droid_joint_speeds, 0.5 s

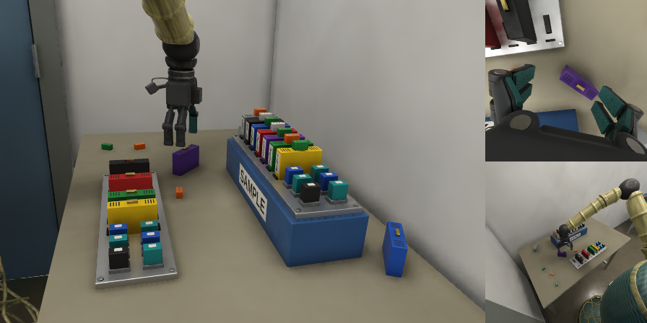R joints 129 14 49 109 -56 -56 92, 648 50 102, -1 -1 -100, 38 93 -1, 106. Torso joints 555. Base. Camera 542 -950 435, 24 90 -37, 97 -24 5

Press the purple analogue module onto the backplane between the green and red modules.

[0.00, -0.16, -0.07, -0.12, 0.14, 0.09, 0.51, 0.06, 0.002, 0.000, 0.000, 0.000]
